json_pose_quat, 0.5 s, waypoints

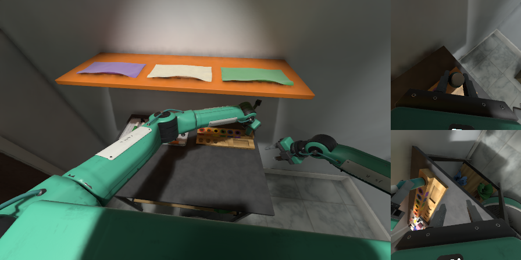R 514 -342 94, 35 35 -87, -62 -61 -50, 50. L 683 -270 103, 37 -44 -82, -77 -64 0, 33. Base. Head 6 49. Camera 133 4 668, 65 7 -75, 10 -100 0
{"right": {"position": [0.514, -0.342, 0.094], "rotation": [0.237, -0.892, 0.373, -0.097], "gripper": 0.050}, "left": {"position": [0.683, -0.270, 0.103], "rotation": [0.127, 0.863, -0.406, 0.271], "gripper": 0.033}, "base": [0.000, 0.000, 0.000], "head": [0.100, 0.849]}

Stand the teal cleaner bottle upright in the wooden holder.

{"left": {"position": [0.684, -0.269, 0.097], "rotation": [0.129, 0.862, -0.407, 0.273], "gripper": 0.028}, "base": [0.000, -0.001, 0.000]}
